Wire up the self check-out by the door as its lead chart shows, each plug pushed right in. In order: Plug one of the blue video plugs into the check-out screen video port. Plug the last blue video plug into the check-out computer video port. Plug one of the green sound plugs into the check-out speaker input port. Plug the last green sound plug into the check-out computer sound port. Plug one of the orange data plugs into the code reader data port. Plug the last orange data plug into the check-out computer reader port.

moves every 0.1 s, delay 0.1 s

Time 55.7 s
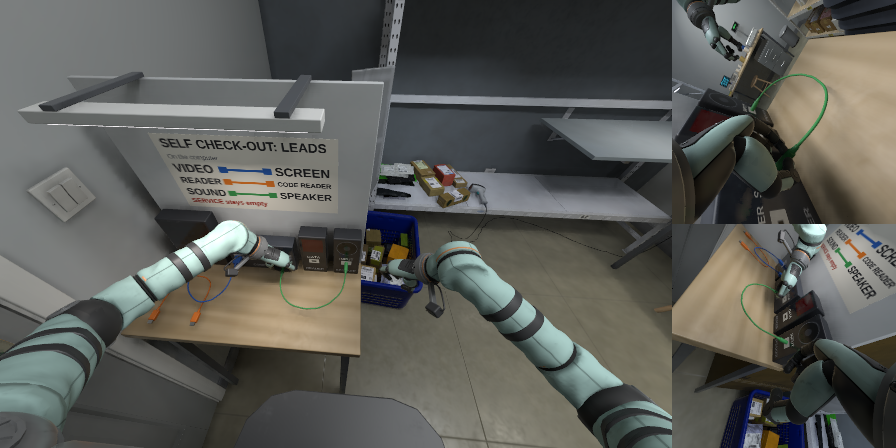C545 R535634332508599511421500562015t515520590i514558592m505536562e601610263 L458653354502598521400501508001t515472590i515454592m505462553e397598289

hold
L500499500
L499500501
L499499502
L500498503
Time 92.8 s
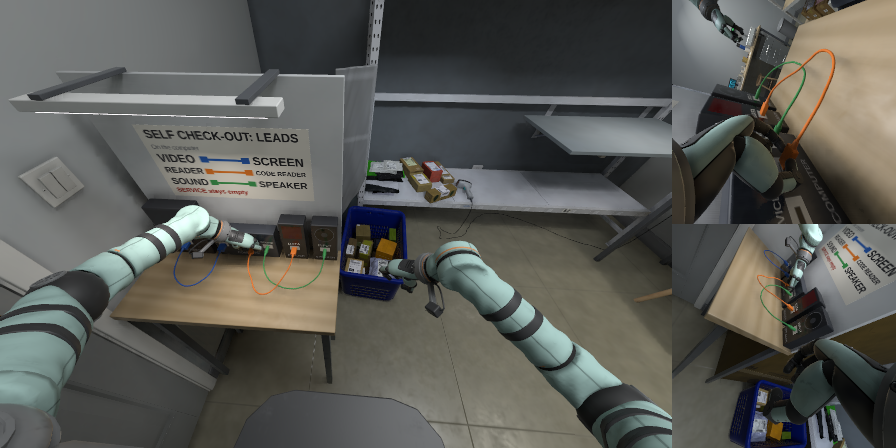C545 R535634332508599511421500562015t515520590i514558592m505536562e600611264 L430653375506593535401502510006t517475591i516450592m505463553e396587298

L499498509504501500500
L499498506503500500500
hold
hold
L499498503t499486493i502514492m500500499
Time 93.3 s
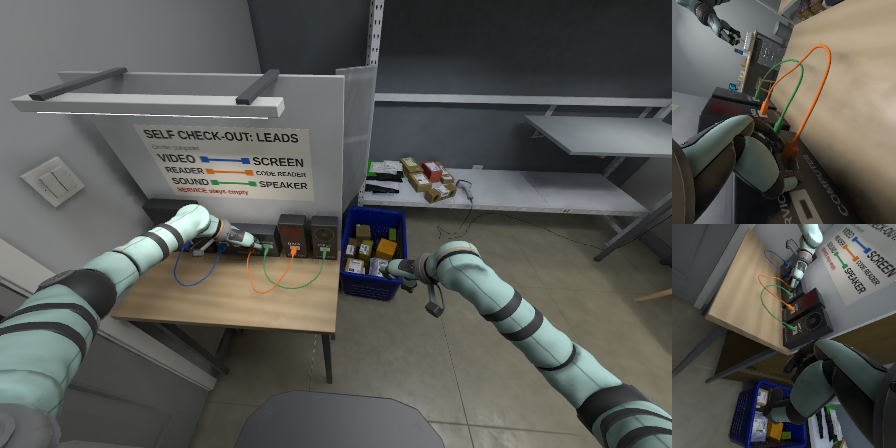C545 R535634332508599511421500562015t515520590i514558592m505536562e600611264 L429652377507592539401502513006t519474590i516450592m505463553e396587298

L499499502t499495498i500505498m500500499
Lt500501500i500499500m500500501
L499499501t500502500m500500501
Lt500503500i500498500
L500497500t500503500i500498500
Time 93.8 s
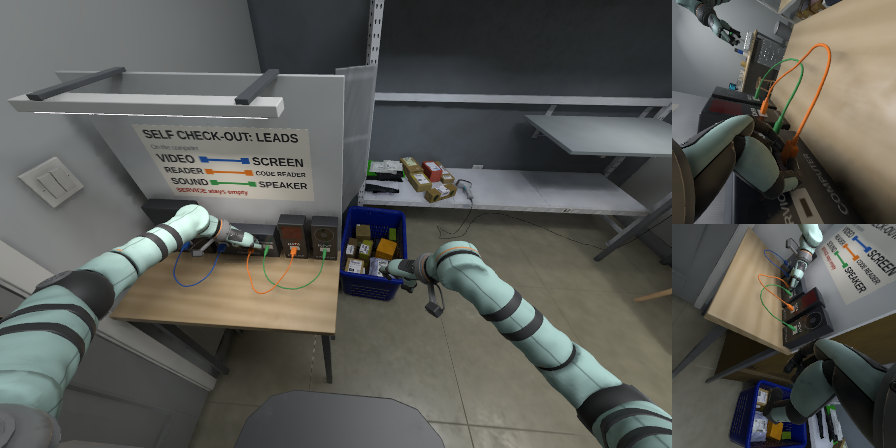C545 R535634332508599511421500562015t515520590i514558592m505536562e600611263 L429653376507592539401502512008t519476590i516448592m505463553e396587297

L500490497t500503500i500497500
L499482492t500501500
L492479485
L485478480t498500500i499498499m500501503e475484484
L479477475t497500501i499499500m500501506e472481479
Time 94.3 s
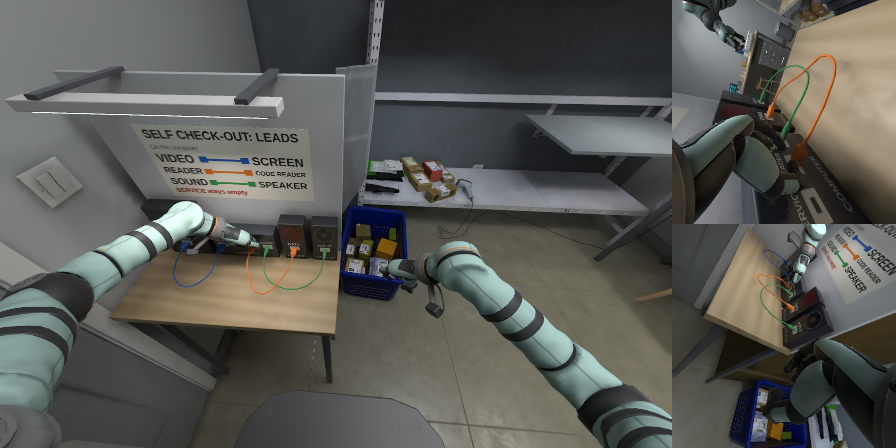C545 R535634331508599511421500562015t515520590i514558592m505536562e601611263 L427645372506592539401501512012t519478590i516445592m505463554e386581290

L475476472i499499500m500501506
L473475472t497500500m500500505
L473476472m500500503
L474476473
L476478475m500500501
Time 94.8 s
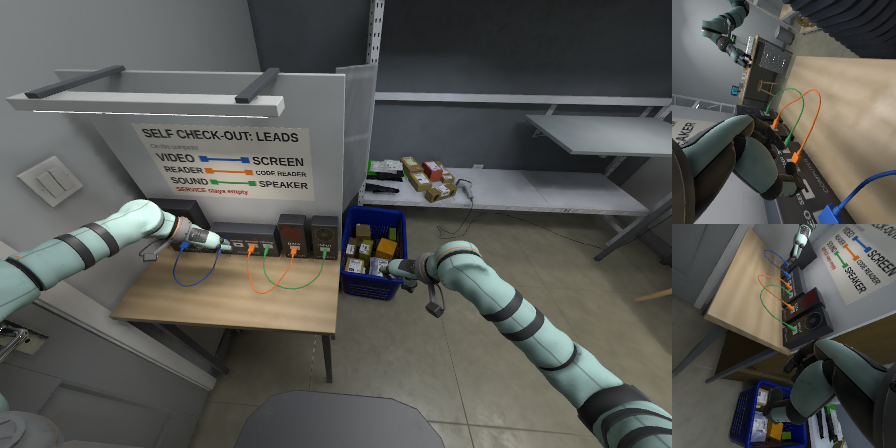C545 R535634332508599511421500562015t515520590i514558592m505536562e601610263 L413633357506592539401501512012t515478590i515443592m505464561e372570276

L482483481
L488488488
L494493494
hold
hold
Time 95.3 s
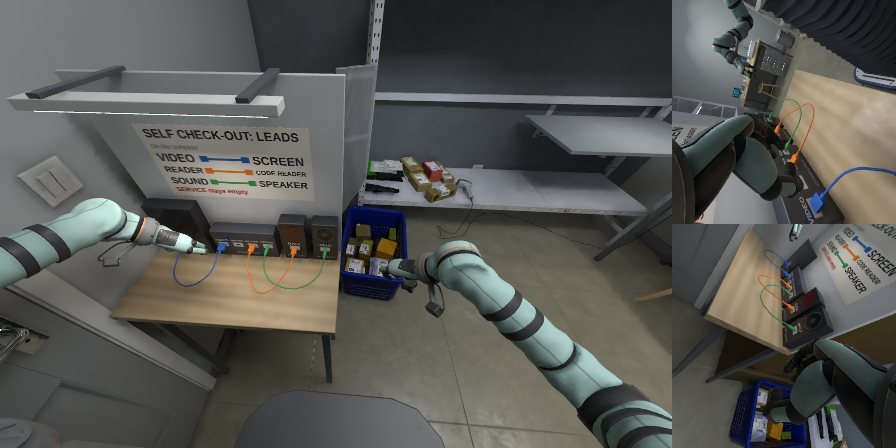C545 R535634332508599511421500562015t515520590i514558592m505536562e601610263 L405626351507592539401502512012t514478590i514443592m505464562e369565270

hold
hold
hold
hold
hold
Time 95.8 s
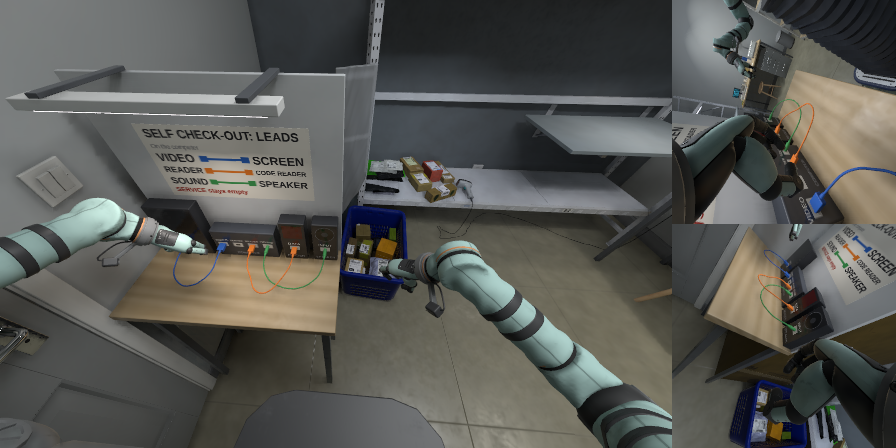C545 R535634332508599511421500562015t515520590i514558592m505536562e601610263 L405626350507592539401502512012t514478590i514443592m505464562e369565270

hold
hold
hold
hold
hold
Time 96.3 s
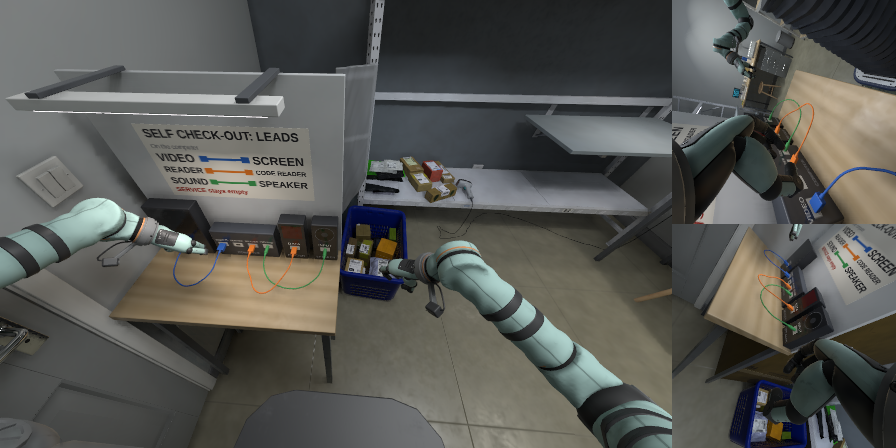C545 R535634332508599511421500562015t515520590i514558592m505536562e601610263 L405626350507592539401502512012t514478590i514443592m505464562e369565270

done
